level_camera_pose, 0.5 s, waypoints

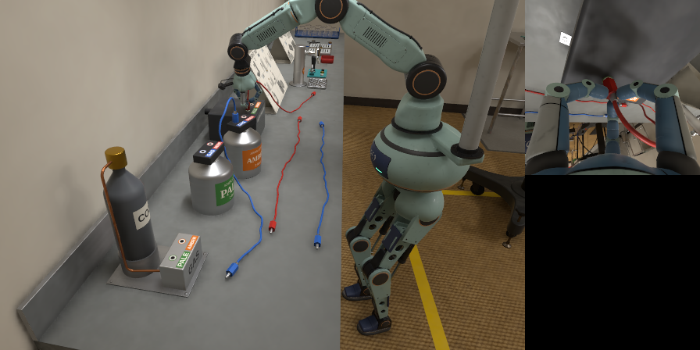R -57 538 1403, 10 95 30, 18 -31 93, 14, tips 0 -15 131, 12 8 131, -13 8 131. Base. Camera 1516, 0 53 85, 100 -1 0
R486634601510595530518469593014t500500500i500500500m500500500 B500500500

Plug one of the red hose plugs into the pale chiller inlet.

R486638601511595530517469593000t500507495i488492492m512492491
